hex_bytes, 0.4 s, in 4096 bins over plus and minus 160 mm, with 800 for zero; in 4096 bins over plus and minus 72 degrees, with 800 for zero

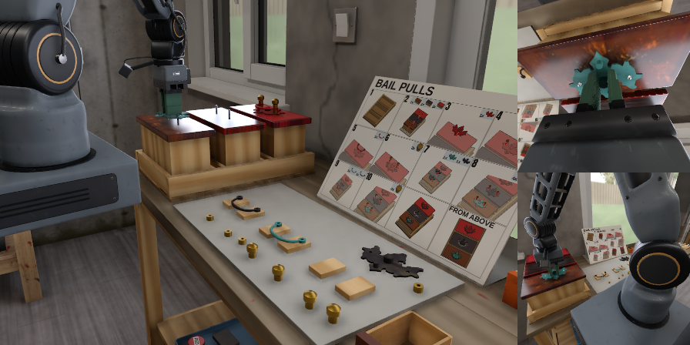R -211 193 1062, 0 100 0, -50 0 87, 15. Base. Camera 376, 0 32 95, 100 0 0

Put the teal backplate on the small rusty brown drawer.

8057FD87A800800800FED800800800
